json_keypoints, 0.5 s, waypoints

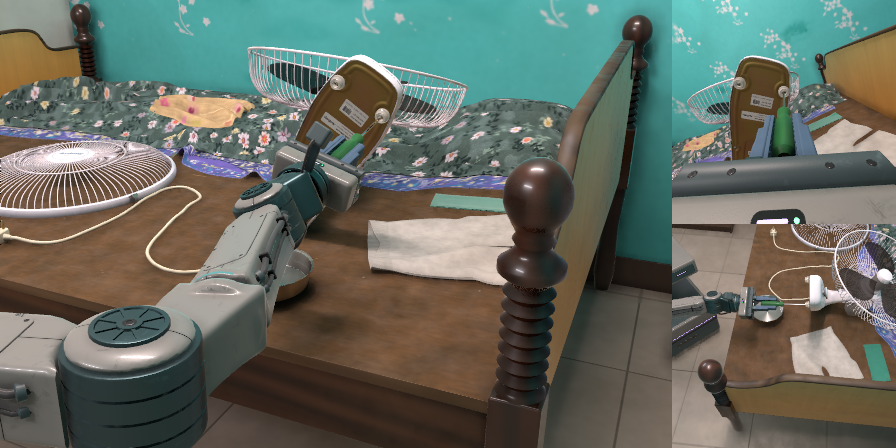R 725 271 710, 70 70 10, 70 -65 -31, 20. Camera 390 -649 1007, 30 87 -39, 94 -33 -2
{"arm": {"points": [641.2, 186.5, 697.4, 711.5, 284.0, 716.1, 739.3, 258.1, 703.9]}}

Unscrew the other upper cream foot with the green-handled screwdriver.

{"arm": {"points": [638.9, 190.4, 697.0, 721.0, 278.2, 703.4, 728.1, 268.2, 719.2]}}
